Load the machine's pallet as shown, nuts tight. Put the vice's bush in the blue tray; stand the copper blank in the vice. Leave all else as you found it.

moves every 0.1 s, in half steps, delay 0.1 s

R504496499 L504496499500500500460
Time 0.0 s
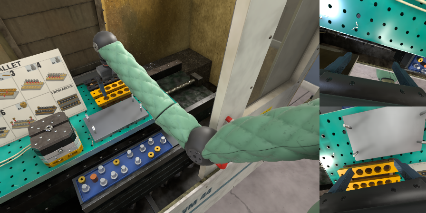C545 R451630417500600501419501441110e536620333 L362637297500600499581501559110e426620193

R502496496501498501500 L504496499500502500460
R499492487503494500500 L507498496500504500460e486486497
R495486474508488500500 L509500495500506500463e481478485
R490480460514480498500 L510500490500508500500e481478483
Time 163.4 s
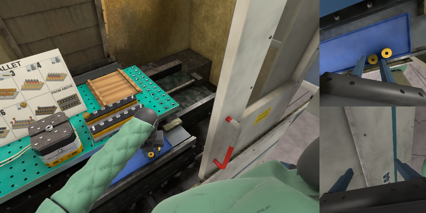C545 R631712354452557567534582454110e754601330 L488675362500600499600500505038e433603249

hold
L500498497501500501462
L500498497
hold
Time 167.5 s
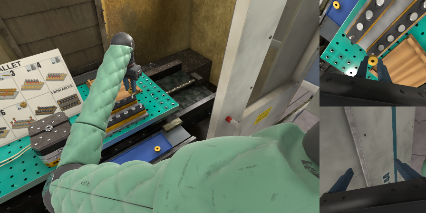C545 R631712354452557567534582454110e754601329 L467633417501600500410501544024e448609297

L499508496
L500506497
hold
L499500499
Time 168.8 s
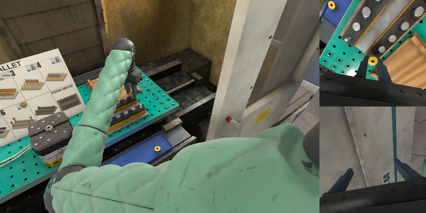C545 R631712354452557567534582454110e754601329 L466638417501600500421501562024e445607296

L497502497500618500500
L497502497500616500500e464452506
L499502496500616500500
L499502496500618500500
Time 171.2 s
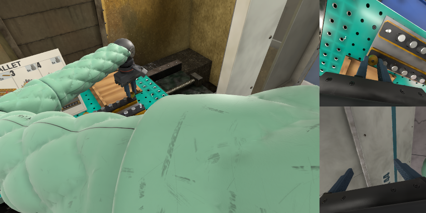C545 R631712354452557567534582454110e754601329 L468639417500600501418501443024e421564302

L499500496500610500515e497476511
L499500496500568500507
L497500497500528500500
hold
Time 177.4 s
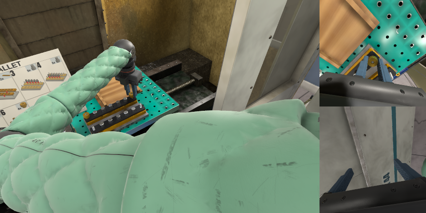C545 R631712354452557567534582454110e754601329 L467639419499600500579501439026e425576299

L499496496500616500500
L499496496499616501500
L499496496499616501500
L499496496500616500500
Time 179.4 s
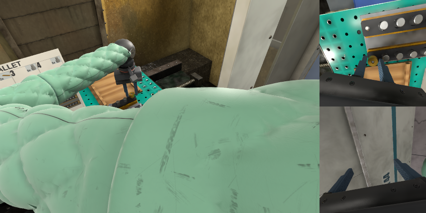C545 R631712354452557567534582454110e754601329 L468639417501600501408501461031e421564302

L499498499500384500500
L500498497500384500500
L500498497500382500500
L499496499501382501500
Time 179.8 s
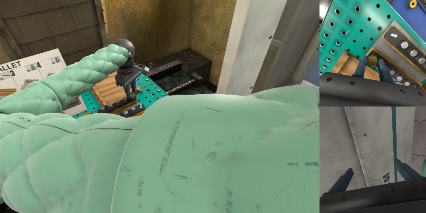C545 R631712354452557567534582454110e754601329 L468639418500600501466501406031e422569300

L500498497501382501500e511526503
L500498497500384500500
L500498497500384500500
L500496497500386500500
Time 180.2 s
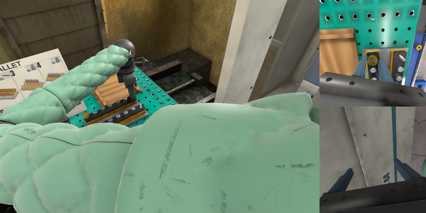C545 R631712354452557567534582454110e754601329 L468639419499600501548501412031e424574299

L500498497500384500500e516528502
L499496499500382500500
L500498497500384500500
L499500496500384500500
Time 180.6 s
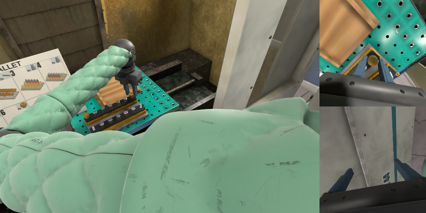C545 R631712354452557567534582454110e754601329 L467639419499600499594501467031e426579298

L499500496500386500500e518534502
L500498497500386500500
L501496499500382500500
L500498497500382500500
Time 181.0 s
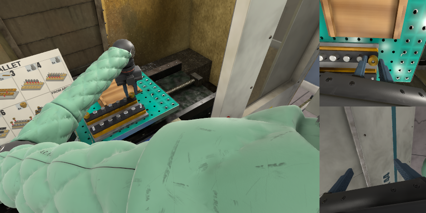C545 R631712354452557567534582454110e754601329 L466639419500600498583501556031e431588297

L497498497501384501500e524536502
L500498497501386501500
L500498497500386500500
L500498497500384500500e534542504
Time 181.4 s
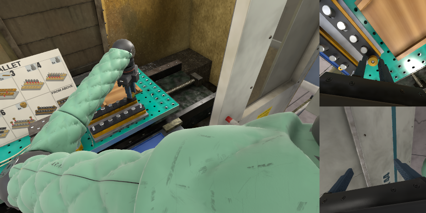C545 R631712354452557567534582454110e754601329 L465639418501600499514501599031e436597296

L500498497500384500500
L500498497500382500500
L500500497500384500500e539546507
L500498497501392501500
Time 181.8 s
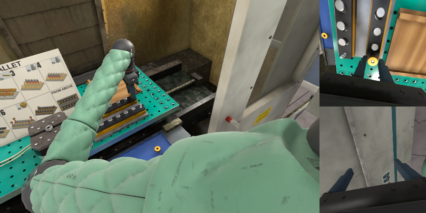C545 R631712354452557567534582454110e754601329 L466639417502600500444501583031e442604296

L499498499500430503500
hold
L497498497500496500500
L499498496500500500469
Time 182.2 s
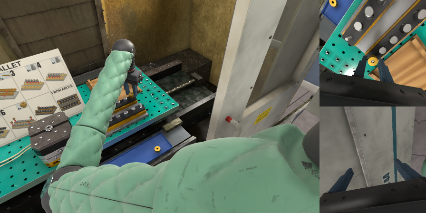C545 R631712354452557567534582454110e754601329 L467639417501600500410501544031e447610296

hold
hold
hold
hold
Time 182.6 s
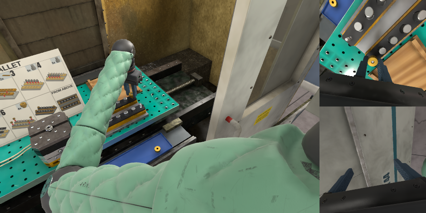C545 R631712354452557567534582454110e754601329 L467639416501600500410501543025e447610296

hold
L500496497501548499500
L500496497501594499500e463458505
L500496497500612500500
L500496497500616500500
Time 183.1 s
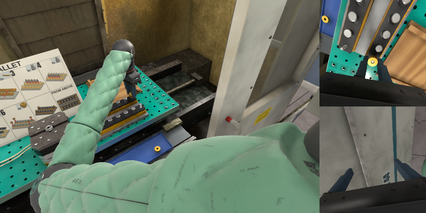C545 R631712354452557567534582454110e754601329 L466639417501600500443501583025e441603296

L500496497500618500500e467450509
L500496497500616500500
L500496497500614500500
L500496497500616500500
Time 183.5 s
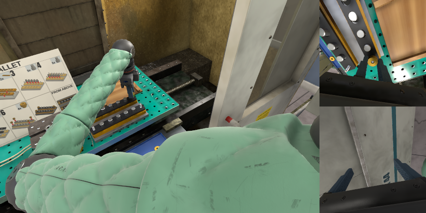C545 R631712354452557567534582454110e754601329 L465639418501600499524501597025e435594296

L500496497500616500500e474458511
L500496497500616500500
L499496496500618500500
L499496496500614500500
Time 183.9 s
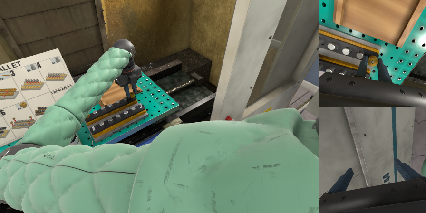C545 R631712354452557567534582454110e754601329 L466639419500600499588501548025e430586297

L499496496500618500500e484462510
L499496496500616500500
L500496494500616500500
L499496496500616500500
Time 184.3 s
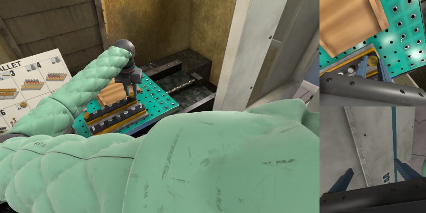C545 R631712354452557567534582454110e754601329 L467639419499600499594501467025e426579298

L499496496500618500500e488468511
L499496496500616500500
L499496496500616500500
L499496496500614500500
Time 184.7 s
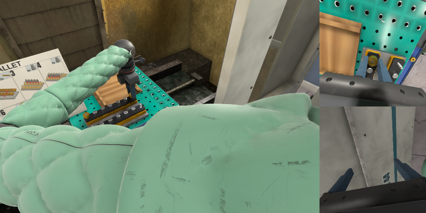C545 R631712354452557567534582454110e754601329 L468639419499600500547501412025e424574299

L499494496500614500500e491470511
L500494497500614500500
L500494497500614500500
L500494497500616500500
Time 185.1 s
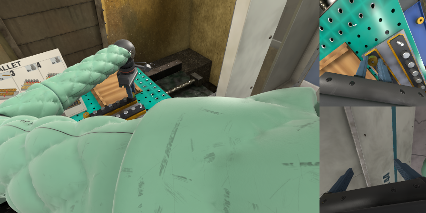C545 R631712354452557567534582454110e754601329 L468640418500600501457501410025e422567301

L500494497500616500500e495474513
L500494497500616500500
L500496497500614500500
L500496497500606500514
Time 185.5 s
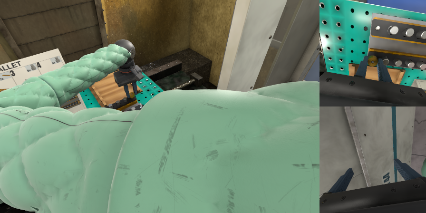C545 R631712354452557567534582454110e754601329 L468640417501600501404501471025e421562302

L500496497500572500506
hold
hold
L500496497500492500500
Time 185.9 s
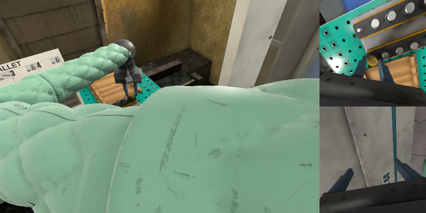C545 R631712354452557567534582454110e754601329 L467639416501600500400501502031e420561303

L497496497500454500500e504506504
L497498497500410500500
L500498497500388500500
L500498497500382500500e508524500
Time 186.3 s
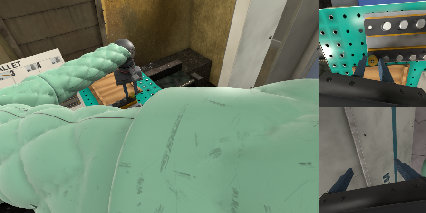C545 R631712354452557567534582454110e754601329 L468639417501600501412501452031e421563302

L500498497501384501500
L499496499501384501500
L500498497500382500500
L499496499500384500500
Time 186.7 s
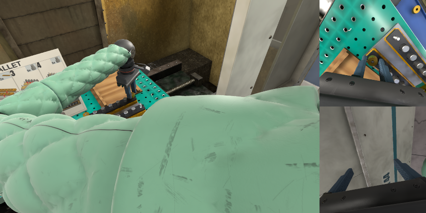C545 R631712354452557567534582454110e754601329 L468639418499600501478501403031e422568300

L500498497500386500500e510524502
L500498497500386500500
L500498497500382500500
L500498497500386500500
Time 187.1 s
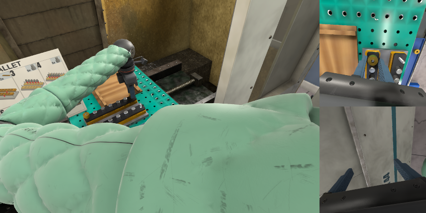C545 R631712354452557567534582454110e754601330 L467639419499600500557501418031e424574299

L500498497500386500500
L499498496500386500500e514528500
L499498496500384500500
L499496499500382500500
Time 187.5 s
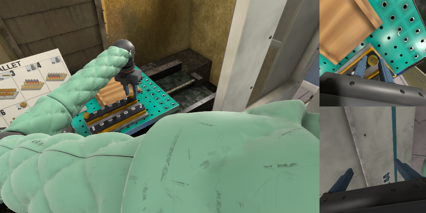C545 R631712354452557567534582454110e754601329 L466639419499600499599501486031e427580298

L500498497500382500500
L500496497500384500500e520532503
L500498497500384500500
L500498497500384500500
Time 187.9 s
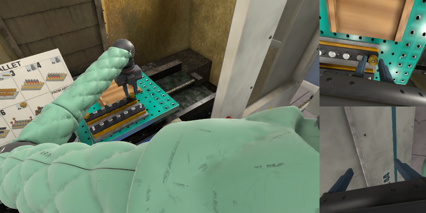C545 R631712354452557567534582454110e754601329 L466639419500600499583501556031e429586297

L500500497500382500500
L500498497499382501500e528538504
L500498497499384501500
L499498499501386501500
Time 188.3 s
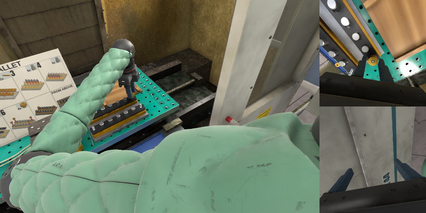C545 R631712354452557567534582454110e754601329 L466639418501600498513502599031e434594296

L500500497501386501500e532544502
L500498497500386500500
L499498496500384500500
L500498497500390500500e541542505
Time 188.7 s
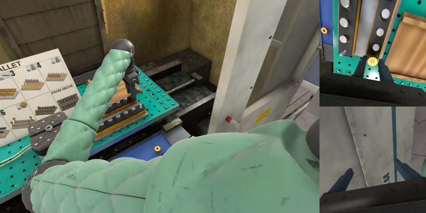C545 R631712354452557567534582454110e754601329 L466639417502600500428502570031e443605296

L500498497501428501500
hold
hold
L497496497500500500469
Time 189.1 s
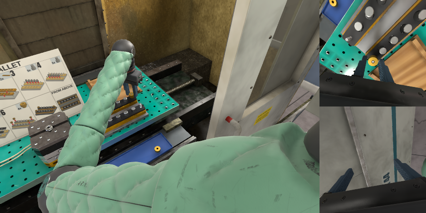C545 R631712354452557567534582454110e754601329 L467639416501600501410501544031e446609295

hold
hold
hold
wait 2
L500498497500548500500
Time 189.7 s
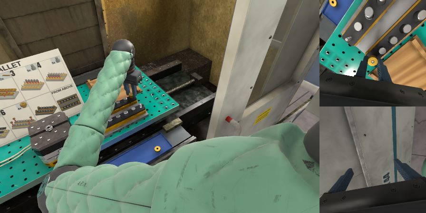C545 R631712354452557567534582454110e754601329 L466639416501600500410501544025e446608295

L500498497500594500500
L500498497500614500500e460450508
L500498497500614500500
L499498496500614500500
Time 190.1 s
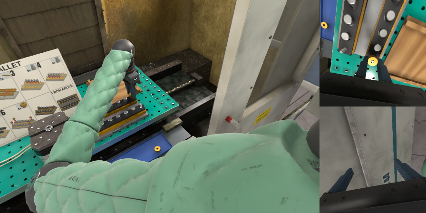C545 R631712354452557567534582454110e754601329 L466639417501600500453501588024e439600296

L500496497500616500500
L500496497500618500500e471454511
L500496497500618500500
L500496497500616500500
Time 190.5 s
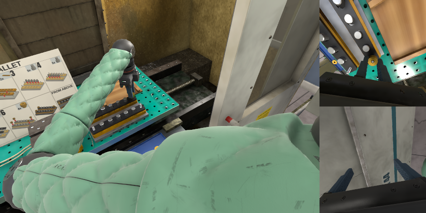C545 R631712354452557567534582454110e754601329 L465639418501600499534501594024e433591297

L500496497500616500500
L500496497500618500500e480460511
L499496496500616500500
L499496496500614500500
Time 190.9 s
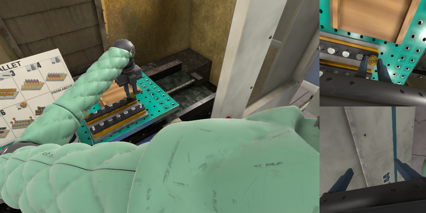C545 R631712354452557567534582454110e754601329 L466639419500600499593501537024e428583298

L500496497500616500500
L500496497500616500500e487466512
L500496497500616500500
L500496497500616500500
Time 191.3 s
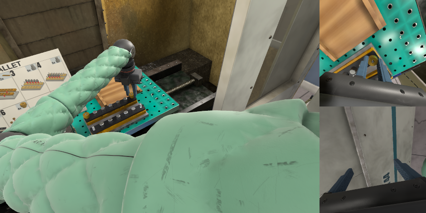C545 R631712354452557567534582454110e754601329 L467639419499600499594501466024e426578299

L500496497500618500500
L500496497500616500500
L499496496500616500500e491470511
L499496496500614500500
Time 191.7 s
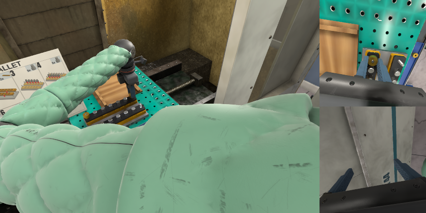C545 R631712354452557567534582454110e754601329 L468639419499600500527501404024e423571300

L499496496500614500500
L500496497500616500500
L500496497500614500500e495474513
L500496497500616500500
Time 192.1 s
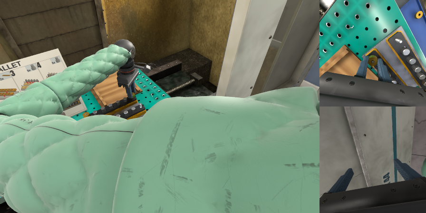C545 R631712354452557567534582454110e754601329 L468639417500600501448501415024e421565301

L499496496500616500500
L499494496500616500500
L500494497500608500515
L500494497500570500507e500482514
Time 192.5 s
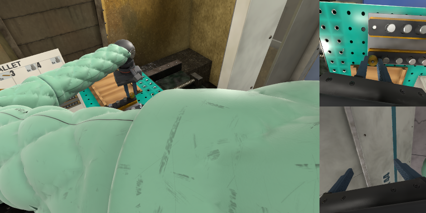C545 R631712354452557567534582454110e754601329 L467639417501600501402501481024e420561302

L500494497500528500500
hold
L500498497500492500500
L499498499500456500500
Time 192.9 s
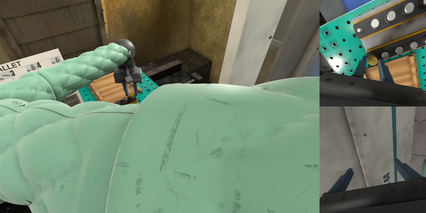C545 R631712354452557567534582454110e754601329 L467639416501600501400501502031e420559303

L499498499500416500500
L500498497500394500500
L500498497500388500500
L499498496500390500500e508522500
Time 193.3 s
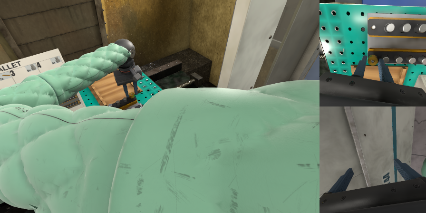C545 R631712354452557567534582454110e754601329 L468639417500600501411501454031e421562302

L499498496500390500500
L500498497500392500500
L500498497500392500500
L500496497500390500500e510524502
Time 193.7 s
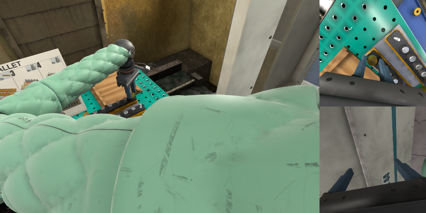C545 R631712354452557567534582454110e754601329 L468639418500600501470501405031e422567301

L500498497500390500500
L501498499500390500500
L500500497500390500500
L500498497500390500500e513526502
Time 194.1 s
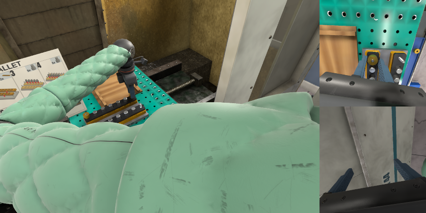C545 R631712354452557567534582454110e754601329 L468639419499600500556501417031e424574299

L500498497500392500500
L500496497500392500500
L500498497500392500500
L499498496500392500500
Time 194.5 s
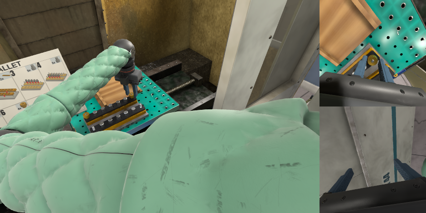C545 R631712354452557567534582454110e754601329 L467639419499600500596500471031e426578298

L500498497500390500500e517530503
L500498497500390500500
L499498499500390500500
L500498497500388500500
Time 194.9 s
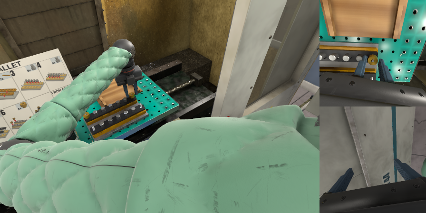C545 R631712354452557567534582454110e754601330 L466639419500600499583501556031e430587297

L500498497499390501500e523532503
L499498496499390501500
L499496499501392501500
L500498497501390501500
